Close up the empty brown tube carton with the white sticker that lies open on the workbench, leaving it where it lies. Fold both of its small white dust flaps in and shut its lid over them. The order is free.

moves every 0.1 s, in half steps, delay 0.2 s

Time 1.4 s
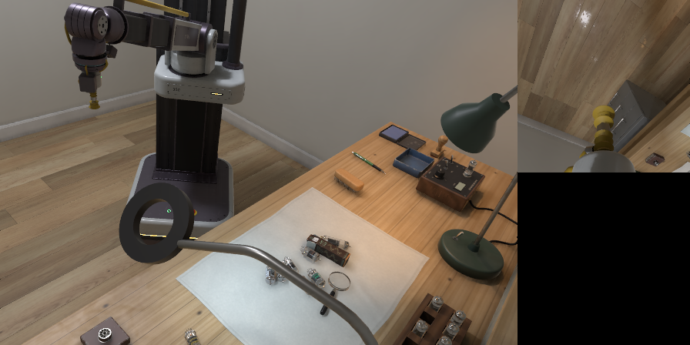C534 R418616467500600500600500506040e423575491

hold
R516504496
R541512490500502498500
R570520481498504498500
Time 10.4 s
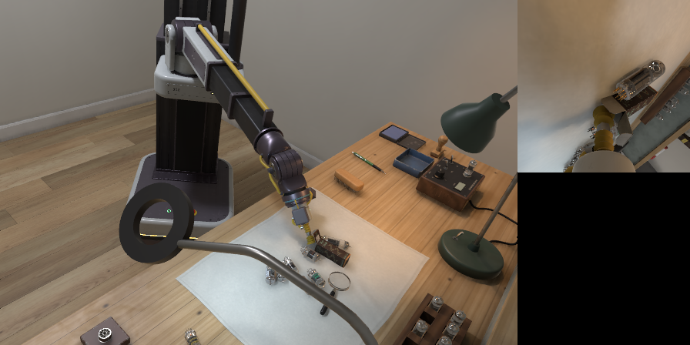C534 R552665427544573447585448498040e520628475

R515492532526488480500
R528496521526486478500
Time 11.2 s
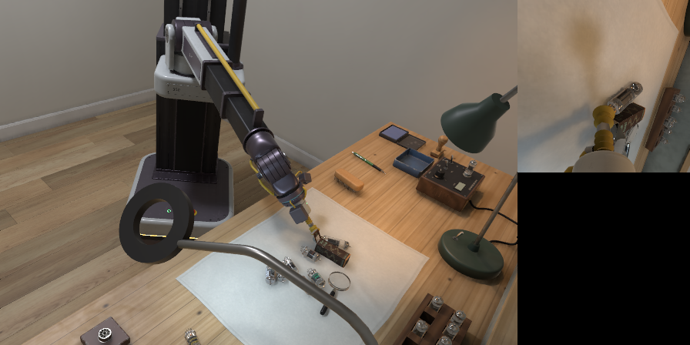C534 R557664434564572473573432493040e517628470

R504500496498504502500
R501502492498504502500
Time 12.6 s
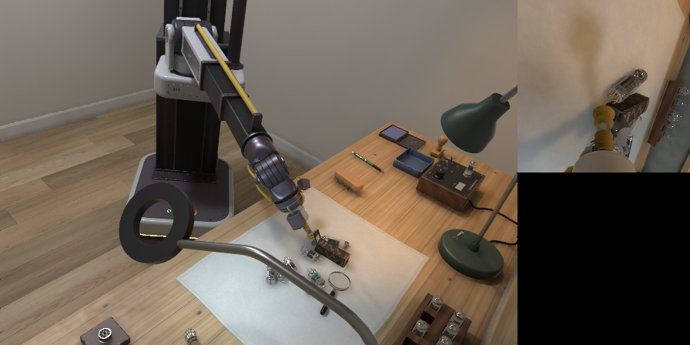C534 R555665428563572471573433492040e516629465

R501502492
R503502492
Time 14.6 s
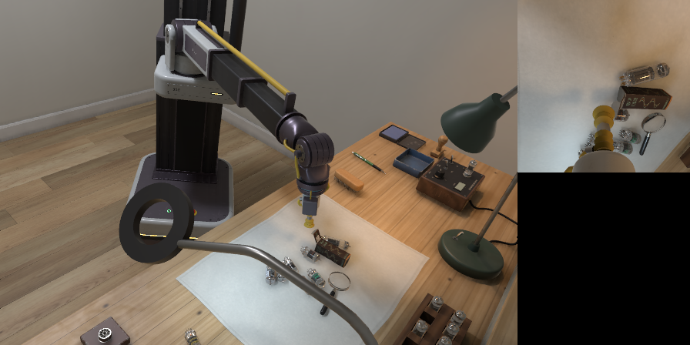C534 R550655429514598490597484481040e533608456

R515504489511500513500
R528506481518500524500
R526510480514500519500
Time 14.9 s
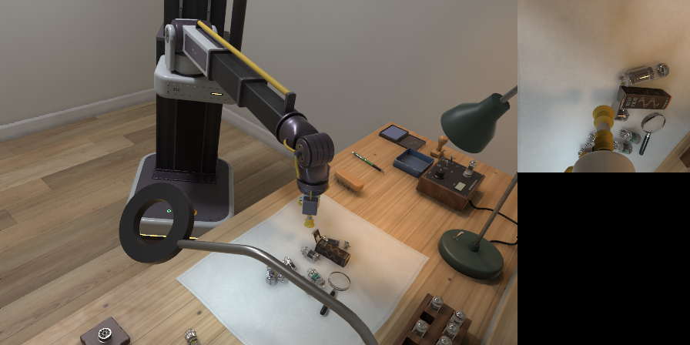C534 R552655428509599494598490481040e535608455

R507512495
R491514505
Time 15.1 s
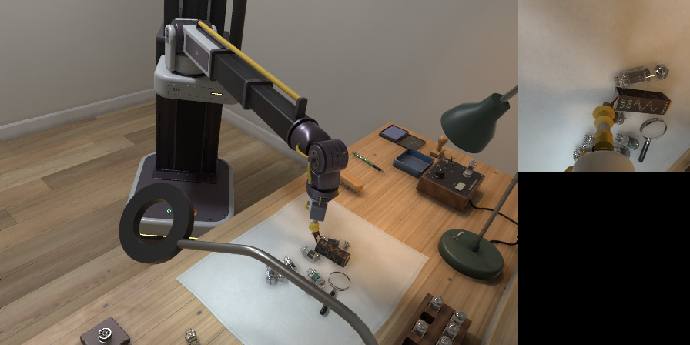C534 R554656426504600498598496480040e542609449

R489516507
R489516507
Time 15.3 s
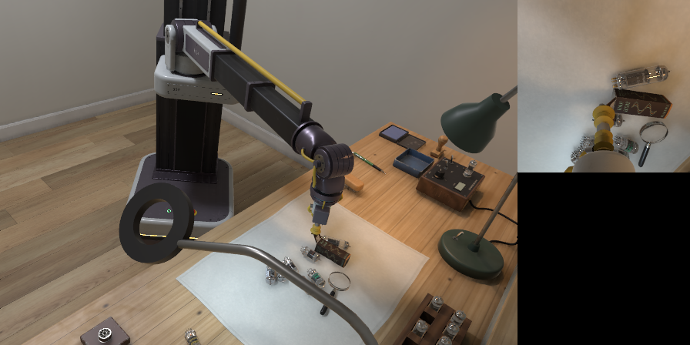C534 R553658427503600498598497480040e541610450

R489516507
R491518505
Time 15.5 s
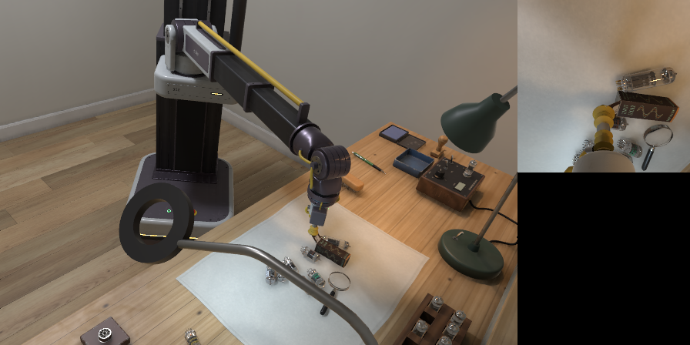C534 R553659427503600498598497480040e540611450

R493520505
R496520504
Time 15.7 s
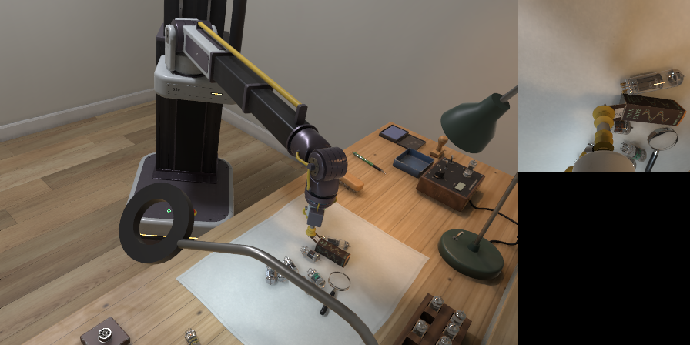C534 R552661428503600498598496480040e539613451

R498518502
R500514498
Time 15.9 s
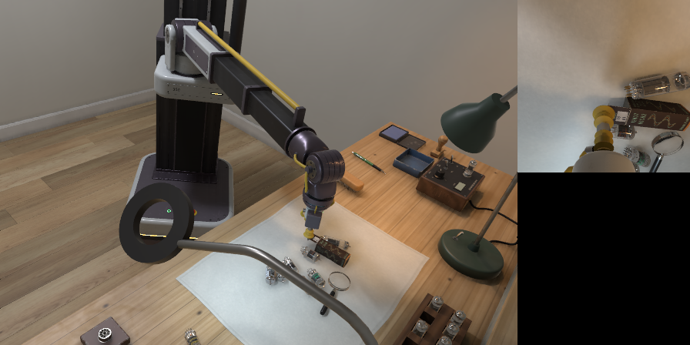C534 R551663428503600498598496480040e539615452

R504514496
R506512497
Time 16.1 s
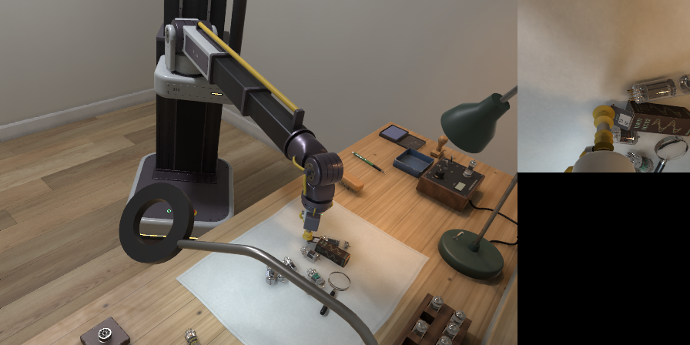C534 R551664428503600498598496480040e539616451

R509510495
R509508495
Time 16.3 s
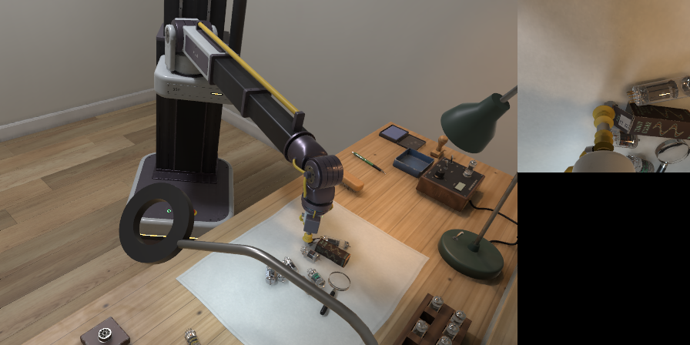C534 R552666428503600498598496480040e540618451

R509508495
R507506495
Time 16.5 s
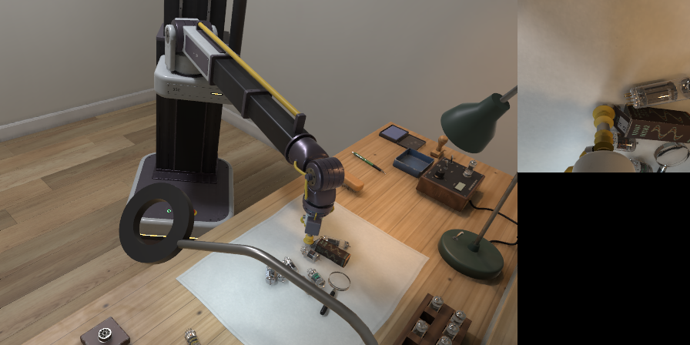C534 R553667427503600498598496480040e540618450

R507506495
R507504495
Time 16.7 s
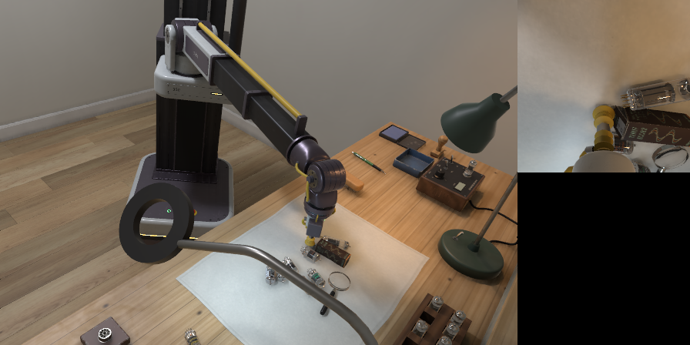C534 R553667427503600498598496480040e541619450

R509504495
hold
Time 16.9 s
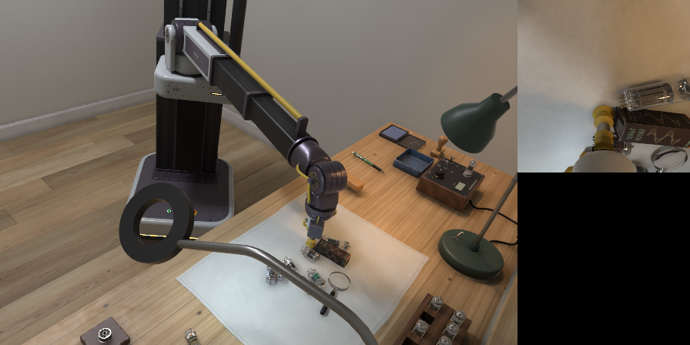C534 R554668426503600498598496480040e542619449

hold
hold
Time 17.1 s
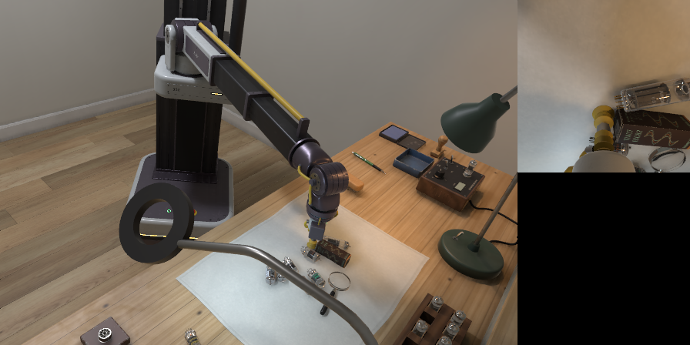C534 R555668426503600498598496480040e542620449

hold
R489498509
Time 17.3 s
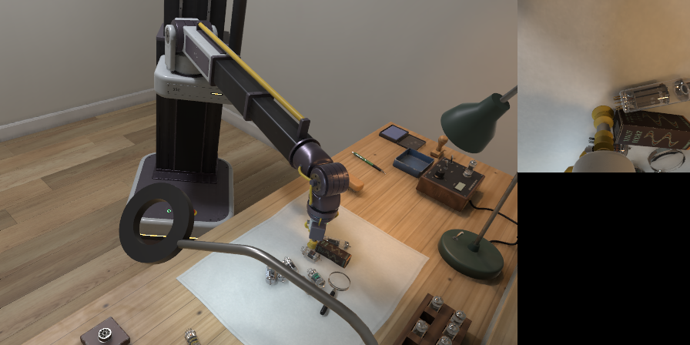C534 R555668426503600498598496480040e542620449

R476492516
R468472521
R470450521
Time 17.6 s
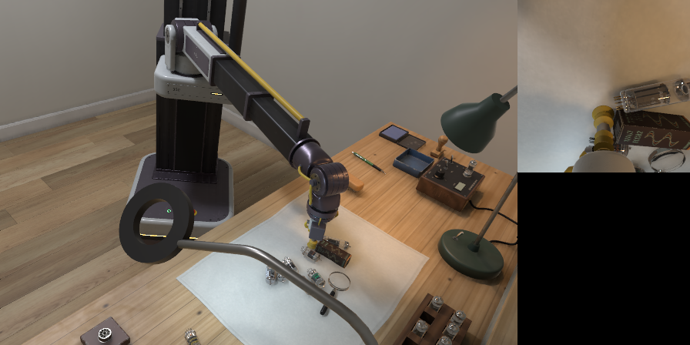C534 R553668427503600498598496480040e540619450

R476436518
R481430514
